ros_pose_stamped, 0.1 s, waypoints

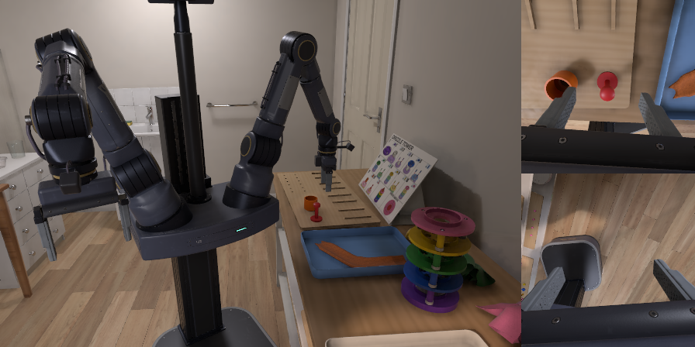R 410 -344 1098, 0 0 -100, 0 -100 0, 110. L 85 471 923, 0 0 -100, 88 -48 0, 78. Base. Camera 1019 -336 1410, -82 46 -34, 50 87 -3
right_pose: {position: {x: 0.4101, y: -0.3441, z: 1.0984}, orientation: {x: -1.000, y: 0.000, z: 0.001, w: 0.001}}
right_gripper: {position: 0.1100}
left_pose: {position: {x: 0.0852, y: 0.4708, z: 0.9232}, orientation: {x: 0.861, y: 0.508, z: 0.001, w: 0.001}}
left_gripper: {position: 0.0776}
base: {forward: 0.0000, left: 0.0000, turn_left: 0.000}

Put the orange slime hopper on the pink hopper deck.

right_pose: {position: {x: 0.4105, y: -0.3438, z: 1.0983}, orientation: {x: -1.000, y: 0.000, z: 0.000, w: 0.000}}
left_pose: {position: {x: 0.0453, y: 0.4735, z: 0.9078}, orientation: {x: 0.852, y: 0.523, z: 0.000, w: -0.001}}
base: {forward: -0.0001, left: 0.0000, turn_left: 0.000}
